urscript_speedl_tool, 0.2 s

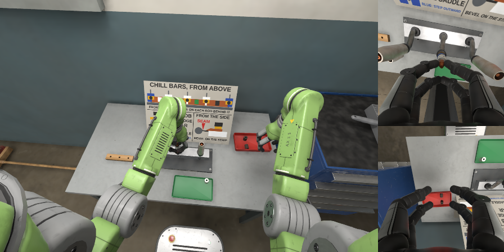R 319 616 333, 0 100 0, -100 0 8, 35, tips 18 -26 146, 18 26 146, -18 26 146, -18 -25 146. L -55 675 361, 0 100 0, 100 0 5, 8, tips 19 13 146, 18 -11 145, -18 -5 143, -18 6 143. Base. Head 5 55. Camera 1657, 0 82 57, 100 0 0

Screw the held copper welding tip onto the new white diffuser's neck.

speedl(in_tool([0.000, 0.000, 0.000, 0.00, 0.00, 0.00]), a=5) # right
rq_move(183) # right
set_thumb([0.000, 0.000, 0.000]) # right
set_index([0.000, 0.000, 0.000]) # right
set_middle([0.000, 0.000, 0.000]) # right
set_ring([0.000, 0.000, 0.000]) # right
speedl(in_tool([0.000, -0.013, 0.001, -0.01, 0.00, 0.73]), a=5) # left
rq_move(255) # left
set_thumb([0.000, 0.000, 0.000]) # left
set_index([0.000, 0.000, 0.000]) # left
set_middle([0.000, 0.000, 0.000]) # left
set_ring([0.000, 0.000, 0.000]) # left
set_base([0.000, 0.000, 0.00])
set_head([0.00, 0.00])
